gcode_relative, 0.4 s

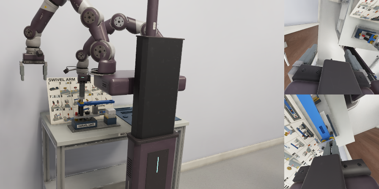R 282 221 208, 0 0 -100, -97 24 0, 8. L 268 475 312, 0 1 -100, 0 -100 -1, 94. Base. Camera -1060 650 551, 83 -52 -23, -51 -86 7

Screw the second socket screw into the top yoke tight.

T1 G91 G1 X0.4 Y-0.4 Z0.8 A-0.2 B0.1 C40.5 S22.6
